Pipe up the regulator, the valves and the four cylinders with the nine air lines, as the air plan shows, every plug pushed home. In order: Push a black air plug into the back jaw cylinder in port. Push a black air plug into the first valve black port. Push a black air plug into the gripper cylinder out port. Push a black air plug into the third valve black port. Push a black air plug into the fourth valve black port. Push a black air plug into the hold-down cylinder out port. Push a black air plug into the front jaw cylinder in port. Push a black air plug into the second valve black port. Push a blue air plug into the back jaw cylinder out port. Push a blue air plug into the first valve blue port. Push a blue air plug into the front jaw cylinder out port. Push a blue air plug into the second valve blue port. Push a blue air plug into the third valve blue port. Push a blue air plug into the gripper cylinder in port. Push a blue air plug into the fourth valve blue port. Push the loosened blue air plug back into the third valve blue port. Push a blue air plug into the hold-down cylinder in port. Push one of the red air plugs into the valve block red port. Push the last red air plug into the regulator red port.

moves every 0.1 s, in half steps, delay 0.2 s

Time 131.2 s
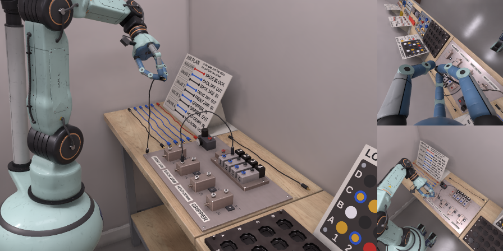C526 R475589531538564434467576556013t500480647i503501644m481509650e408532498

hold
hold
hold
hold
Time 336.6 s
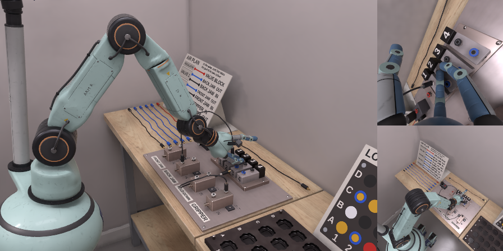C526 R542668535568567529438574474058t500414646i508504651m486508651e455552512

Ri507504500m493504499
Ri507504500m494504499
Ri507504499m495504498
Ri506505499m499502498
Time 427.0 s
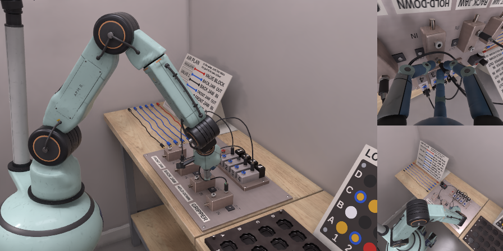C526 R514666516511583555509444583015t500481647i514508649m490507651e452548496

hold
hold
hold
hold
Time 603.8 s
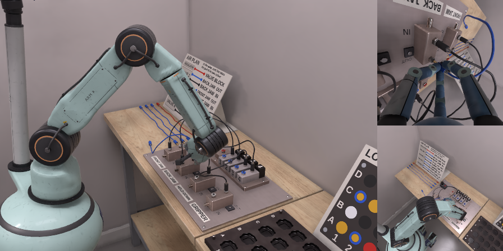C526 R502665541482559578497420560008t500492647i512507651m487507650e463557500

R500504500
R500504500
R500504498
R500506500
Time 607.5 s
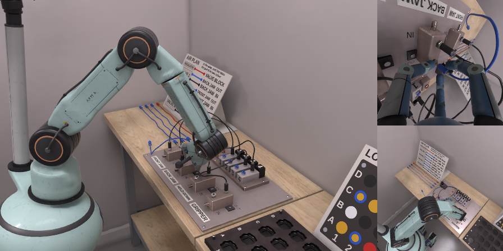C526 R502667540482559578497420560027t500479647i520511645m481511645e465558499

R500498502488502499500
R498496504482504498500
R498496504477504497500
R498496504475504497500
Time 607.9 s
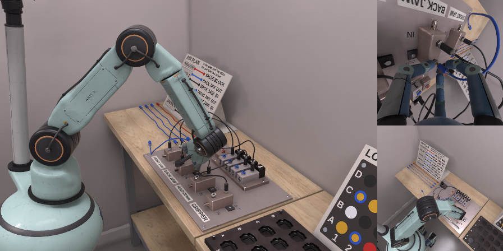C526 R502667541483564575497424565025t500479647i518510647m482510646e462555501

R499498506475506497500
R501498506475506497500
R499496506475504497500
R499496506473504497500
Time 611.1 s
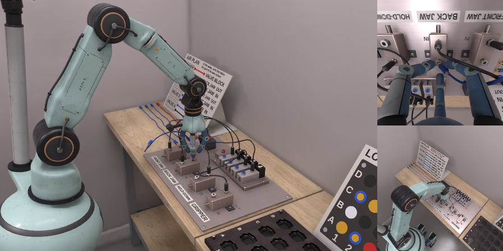C526 R502665546500600500508500600025t500479647i518510647m482510646e443545518

hold
hold
hold
hold
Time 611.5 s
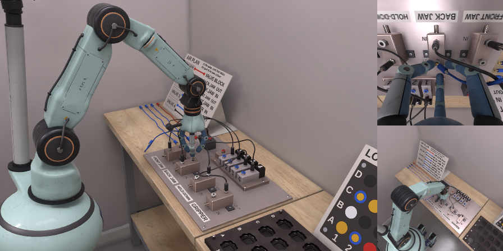C526 R501665546500600500508500600025t500479647i518510647m482510646e442545518

hold
hold
Rt500505500i495497500m504498501
hold
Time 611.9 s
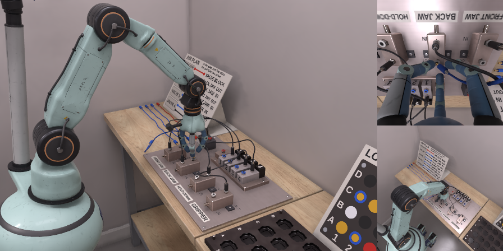C526 R501665546500600500508500600025t500479647i518510647m482510646e442545518

Rt500505500m504498500
Rt500503499i496498498m503498498
Rt500501500i499500500m502499500
Rm502499500
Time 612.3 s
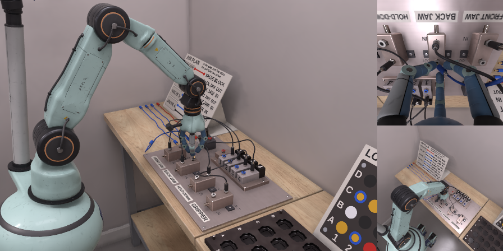C526 R501665546500600500508500600016t500484647i513507647m485508647e442545518

hold
Rm503500500
Ri499500499
R500500498
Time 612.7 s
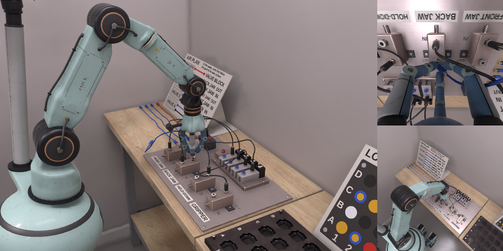C526 R501665546500600500508500600015t500485647i514508647m486507647e442545518

R500500496m502499499
R499500494i498500499
R501500494
R501498494
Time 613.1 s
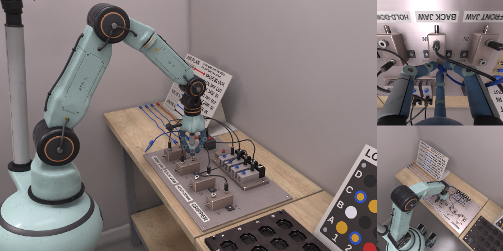C526 R501665546500600500508500600014t500485647i514508647m487508647e442545518

R501500494i497499499
R501500494m502499499
R501500494
hold
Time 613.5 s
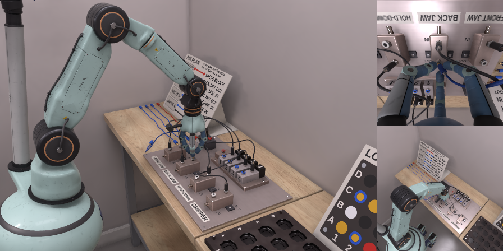C526 R502665544500600500508500600014t500485647i513508647m487507647e442545518

hold
hold
hold
Rm501500499
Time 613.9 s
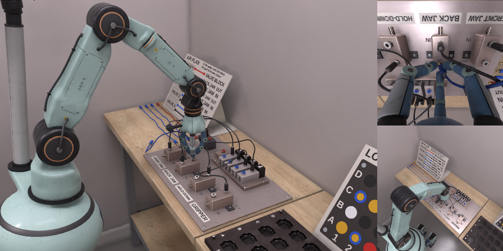C526 R502665544500600500508500600013t500485647i513508647m488507647e442545518

hold
hold
hold
Ri498499499
hold
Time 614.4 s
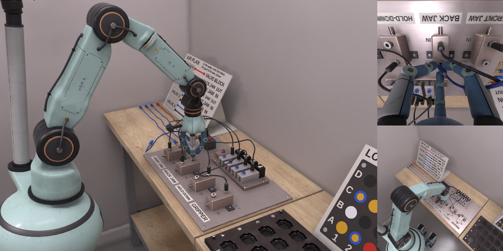C526 R502665544500600500508500600014t500485647i513507647m487507646e442545518

Rt500505500i499500500m500501500
Ri500501500
R500498502t500506500i500501500
Rt500506500
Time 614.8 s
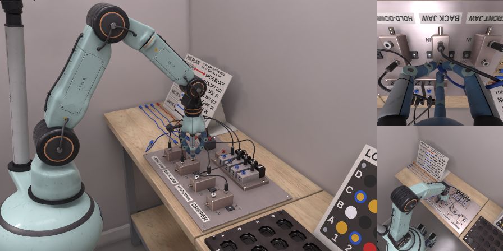C526 R502665544500600500508500600012t500488647i513507647m486508647e442545518

Rt500506500
Rt500506500i500499500
Rt500506499m500499500
R500498500t500509495i489493494m511493494
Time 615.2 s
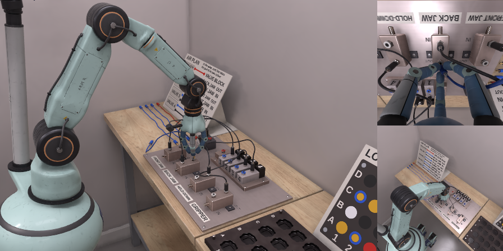C526 R502665544500600500508500600009t500494647i513508647m486509647e442545518

R500496500t500517489i477487486m522487486
R500496500t500519486i473485480m527484481
R498496500t500520485i473485479m526485480
Rt500499502i500500502m499500502
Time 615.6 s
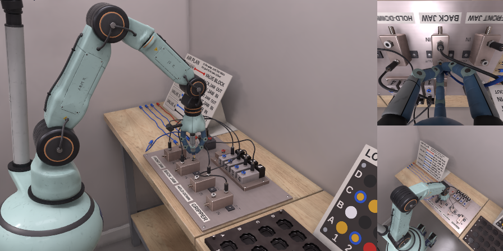C526 R502664544500600500508500600000t500500645i509505645m492506644e442545517

Rt500496502i499499502m500499502
hold
Ri495497500m504498500
Ri494497499m505498500
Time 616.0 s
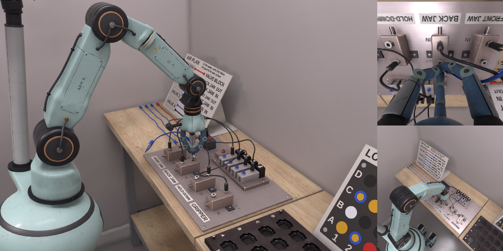C526 R501664544500600500508500600002t500497647i510505647m490506647e442544517

Ri493497499m505498500
Rm506497499
Rt500510495i485493491m513493492
Rt500518489i475487482m523488483
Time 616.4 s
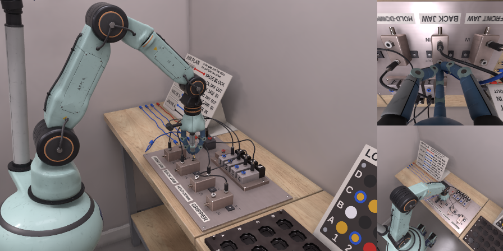C526 R501664544500600500508500600001t500495647i509503649m491504648e442544517

Rt500523484i470484475m528485476
Rt500525482i468482471m530483473
Ri468482471
hold
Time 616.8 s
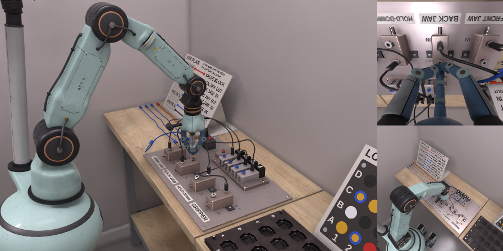C526 R501664544500600500508500600000t500496646i506504647m494504646e442544517

Rt500515490i477487482m520487484
Rt500492499i507504500m493503500
hold
Rt500490500m493503500
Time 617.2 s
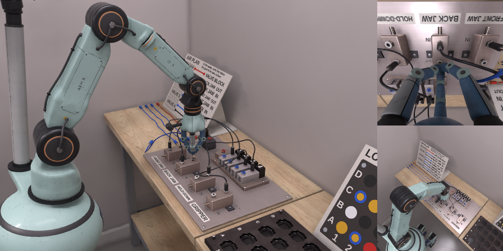C526 R501664544500600500508500600000t500495646i507504647m494504646e442544517

Rt500489502i507504500m492505501
Ri507504500m493504501
hold
hold
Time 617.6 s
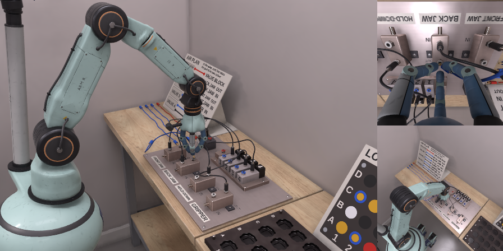C526 R501664544500600500508500600018t500483647i515508647m485509647e442544517

hold
hold
hold
R500500502500496500500
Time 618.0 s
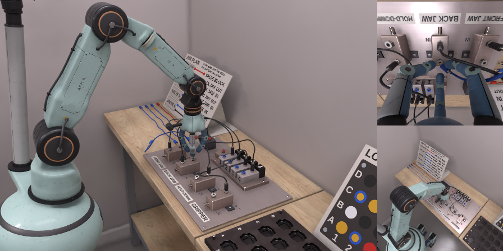C526 R501664544500600500508500600024t500481647i518510647m482511647e442544517

R500502502500492500500
R498502504500486500500
R497502506500484500500
R497504506500482500500
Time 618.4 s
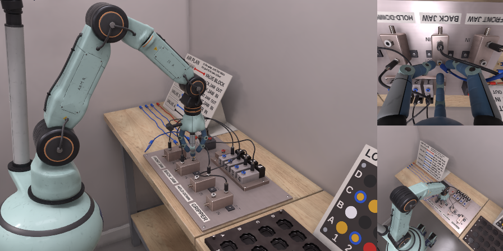C526 R501664544500600500504500600024t500481647i518511647m482511647e442545518

R497504506500482500500
R497502508500482500500
R499502508500484500500
R500502504500488500500
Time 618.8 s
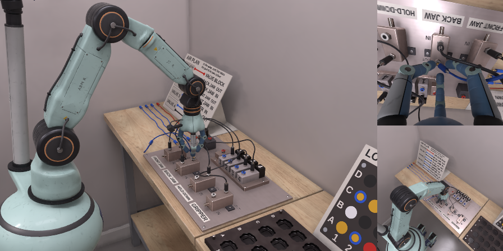C526 R501665546500600500491500600024t500481647i518511647m482511647e442545518

R500500502500490500500
hold
hold
hold
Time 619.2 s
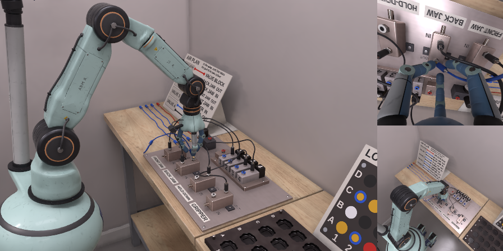C526 R501665547500600500482500598024t500481647i518511647m482511647e442545519

hold
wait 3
R498502502
hold
R498502502
